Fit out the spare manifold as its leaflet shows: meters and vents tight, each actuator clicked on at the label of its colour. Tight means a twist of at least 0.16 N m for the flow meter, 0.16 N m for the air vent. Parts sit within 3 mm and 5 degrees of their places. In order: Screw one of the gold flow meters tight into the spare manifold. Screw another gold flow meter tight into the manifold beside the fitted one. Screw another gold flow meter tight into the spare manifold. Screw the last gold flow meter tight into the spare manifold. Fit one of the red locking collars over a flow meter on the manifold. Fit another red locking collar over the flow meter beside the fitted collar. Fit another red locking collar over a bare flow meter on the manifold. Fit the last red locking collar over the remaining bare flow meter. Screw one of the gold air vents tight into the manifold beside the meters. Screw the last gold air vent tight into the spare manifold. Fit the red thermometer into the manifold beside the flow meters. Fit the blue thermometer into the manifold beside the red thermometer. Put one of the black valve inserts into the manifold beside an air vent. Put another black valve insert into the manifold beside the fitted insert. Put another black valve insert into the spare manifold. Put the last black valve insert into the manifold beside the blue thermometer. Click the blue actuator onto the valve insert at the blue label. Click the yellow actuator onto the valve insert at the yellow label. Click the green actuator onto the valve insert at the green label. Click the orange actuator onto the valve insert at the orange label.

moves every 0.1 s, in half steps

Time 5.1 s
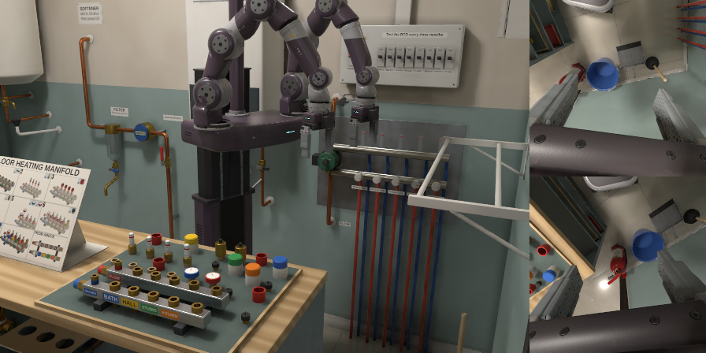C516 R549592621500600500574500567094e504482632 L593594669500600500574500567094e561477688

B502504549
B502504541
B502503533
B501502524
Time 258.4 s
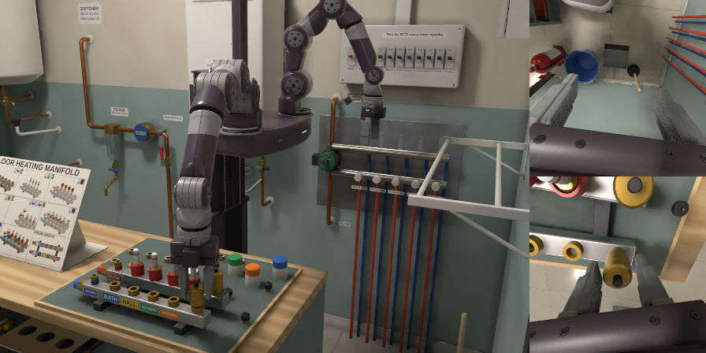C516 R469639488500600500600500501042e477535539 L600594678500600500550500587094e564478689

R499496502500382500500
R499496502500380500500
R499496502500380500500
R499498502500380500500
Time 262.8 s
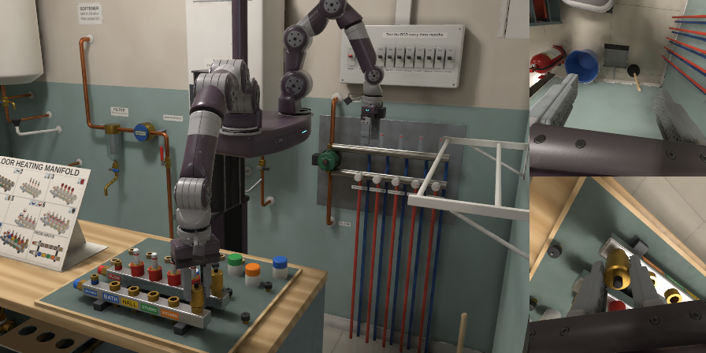C516 R469640488500600500406500466031e477535539 L600594678500600500550500587094e564478689

R499496504500534500500
R499496504500512500500
hold
hold
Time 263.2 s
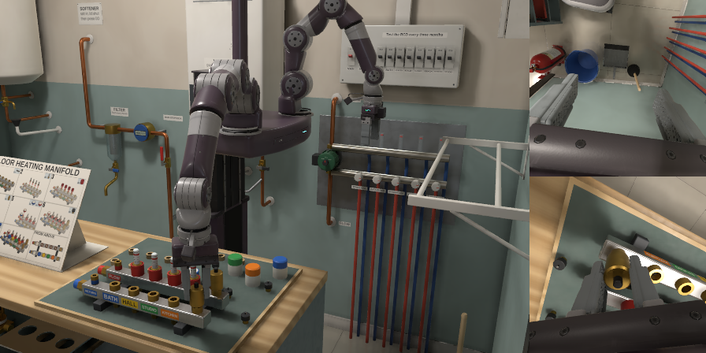C516 R469640488500600500402500481031e477535539 L600594678500600500550500587094e564478689

R499496504500500500515
R499496504500500500512
hold
hold
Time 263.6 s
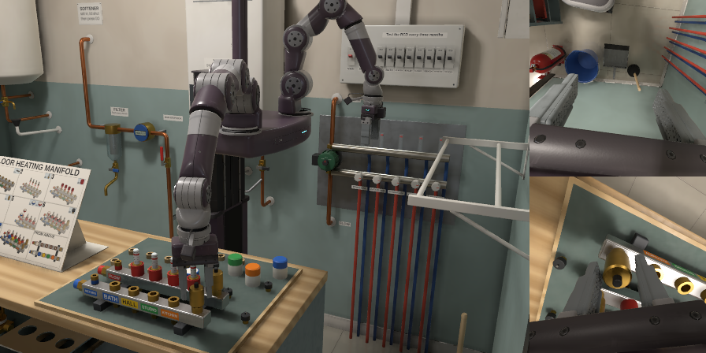C516 R469639488500600500402500481043e477535539 L600594679500600500550500587094e564478689

R501498503500494500500
R501498503500470500500
R499498502500442500500
R499498502500412500500
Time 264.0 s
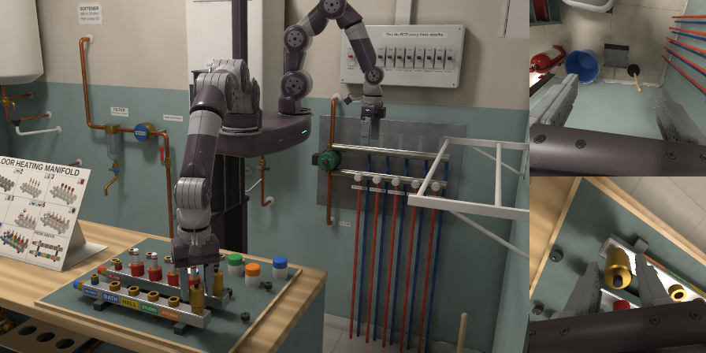C516 R469640488500600500408500461043e477535539 L600594678500600500550500587094e564478689

R499498502500392500500
R501498503500384500500
R499496502500382500500
R499498504500380500500
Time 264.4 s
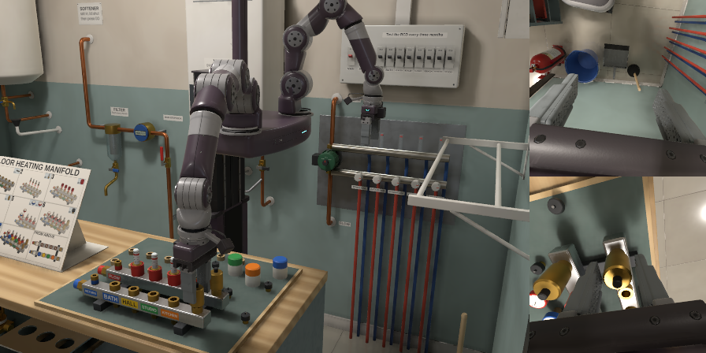C516 R470640488500600500465500406043e477535539 L600594678500600500550500587094e564478689

R499498502500380500500
R499498502500382500500
R499496502500382500500
R499498504500380500500
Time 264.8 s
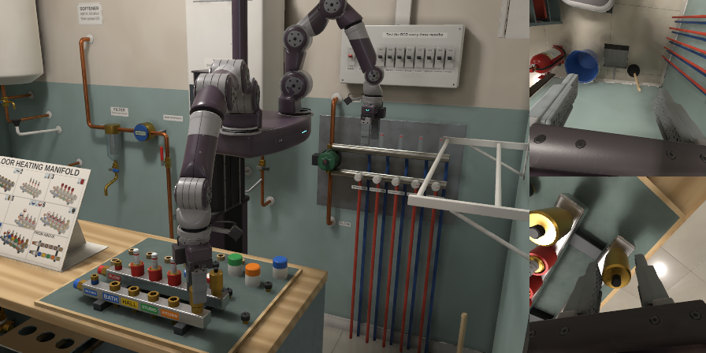C516 R469640488500600500548500412043e477535539 L600594678500600500550500587094e564478689

R500496504500380500500
R500498504500380500500
R499498502500382500500
R499498502500382500500
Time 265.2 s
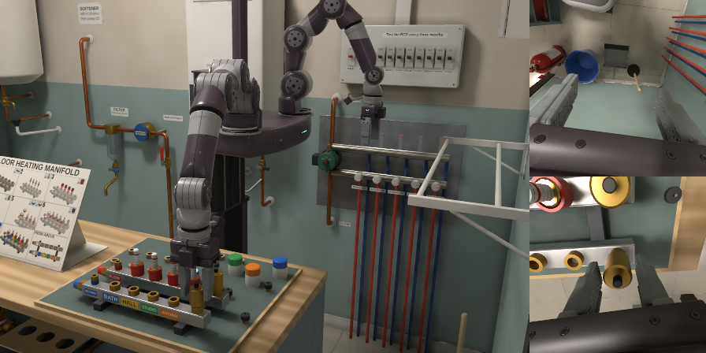C516 R469640488500600500598500479043e477535539 L600594679500600500550500587094e564478689

R500498500500382500500
R499498502500380500500
R499498502500380500500
R499496504500380500500
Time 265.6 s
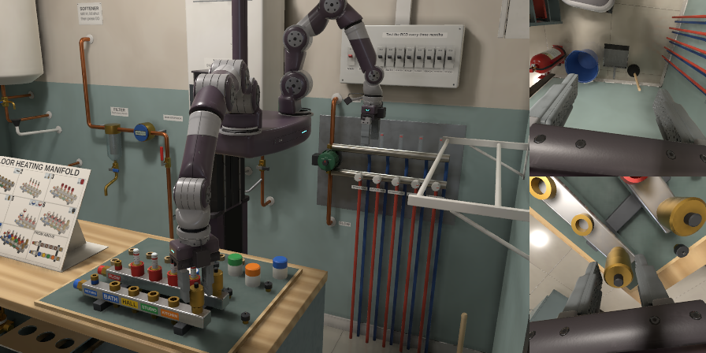C516 R469640488500600500579500561043e477536539 L600594678500600500550500587094e564478689

R499496504499382502500
R499498502499380502500
R501498503500380500500
R501498503500382500500
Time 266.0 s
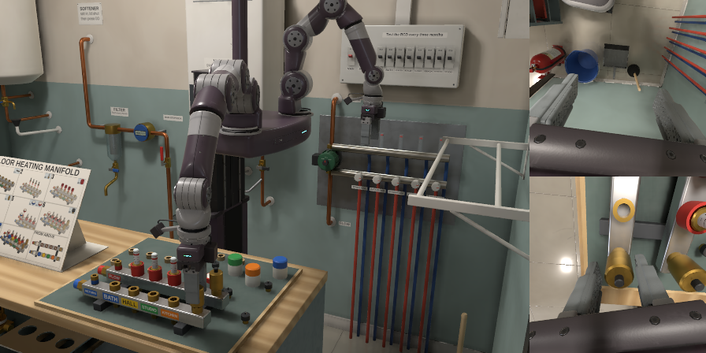C516 R469640488500600500505500600043e477536539 L600594678500600500550500587094e564478689

R499498504500382500500
R499498504500382500500
R499496502500386500500
R501496503500406500500
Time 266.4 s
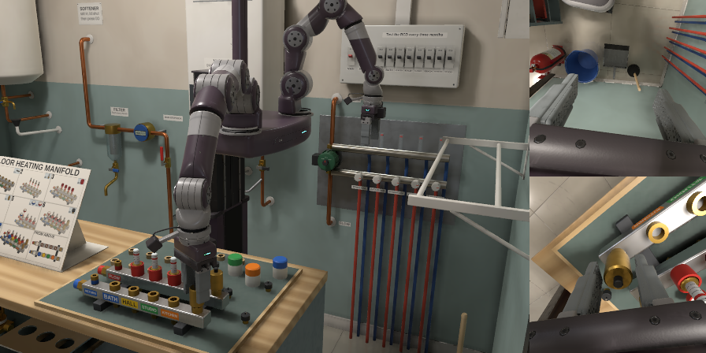C516 R469640488500600500429500570043e477536539 L600594678500600500550500587094e564478689

R501498503498434499460
R499498502498466499460
R499498502500488500463
hold
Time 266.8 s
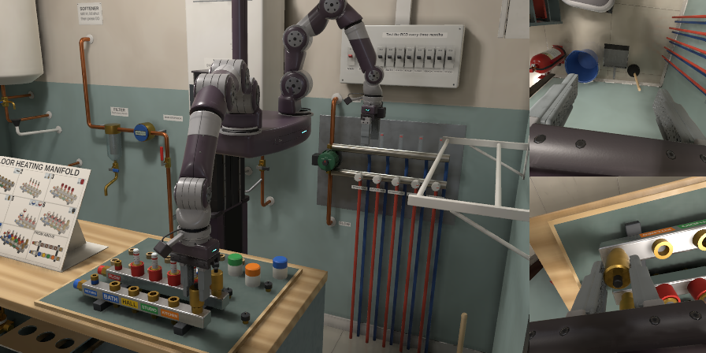C516 R469640488500600500411500545031e477536539 L600594679500600500550500587094e564478689

R500496500500506500500
R500496500500530500500
R500496500500558500500
R500496500500588500500
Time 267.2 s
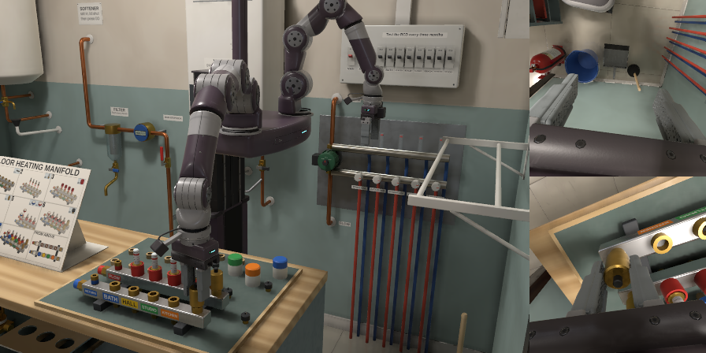C516 R469640488500600500421500562031e477536539 L600594679500600500550500587094e564478689

R500496500500610500500
R502496501500620500500
R502496501500622500500
R502498501500622500500
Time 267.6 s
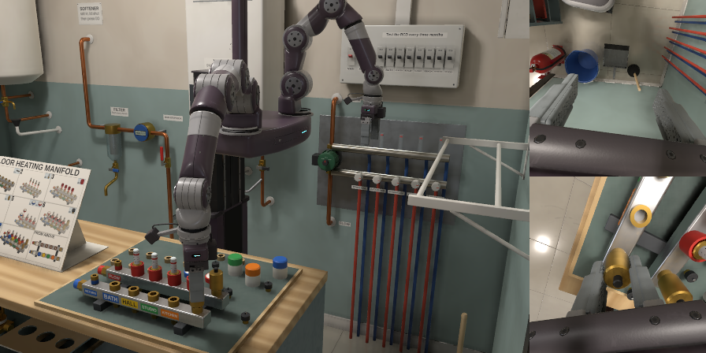C516 R469640488500600500491500600031e477536539 L600594678500600500550500587094e564478689

R502498501500620500500
R502498501500620500500
R502498501500622500500
R502498501500622500500
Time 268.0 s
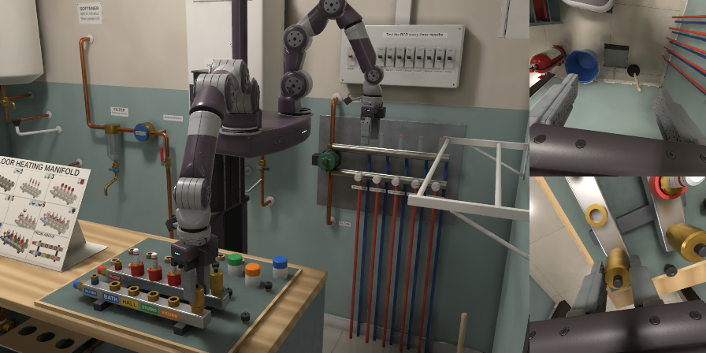C516 R469640488500600500569500572031e477536539 L600594679500600500550500587094e564478689

R502498501500620500500
R500496500500620500500
R500496500500620500500
R500496500500622500500
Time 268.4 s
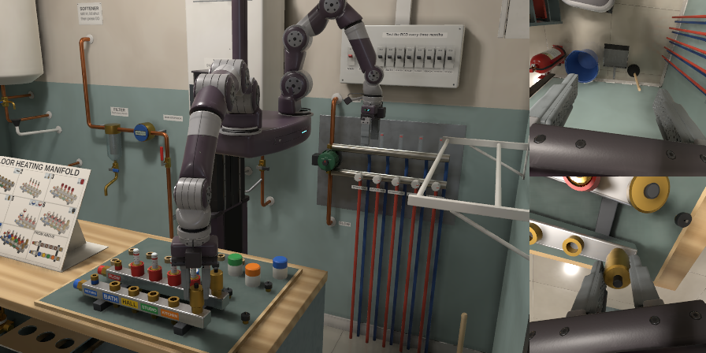C516 R469640488500600500600500495031e477536539 L600594679500600500550500587094e564478689

R500496500500622500500
R500496500500622500500
R500496500500622500500
R500496500500622500500
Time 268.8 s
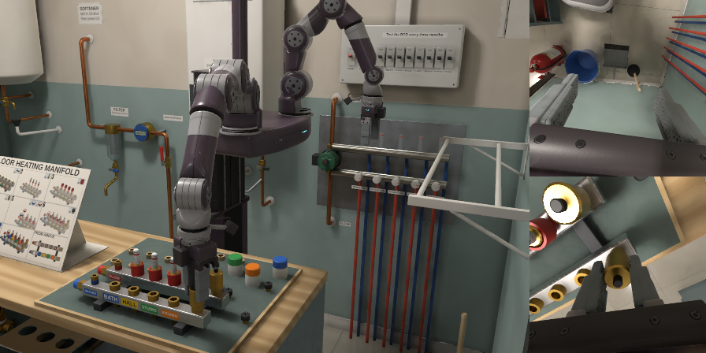C516 R469640488500600500560500420031e477536539 L600594679500600500550500587094e564478689

R500498500500620500500
R500498500500618500500
R500498500500620500500
R500498500500620500500
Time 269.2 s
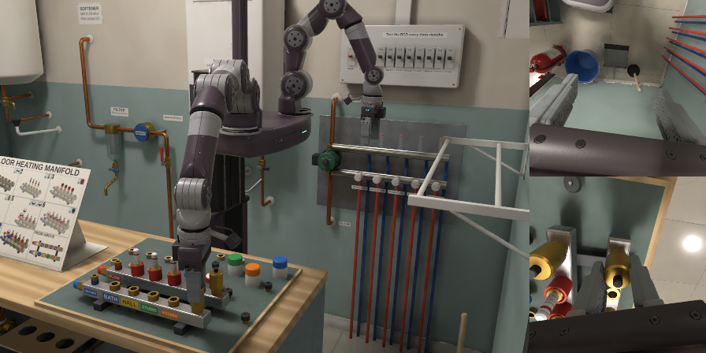C516 R469640488500600500478500402031e477536539 L600594679500600500550500587094e564478689

R499498502500620500500
R499498502500620500500
R499498502500614500500
R499498502500592500500
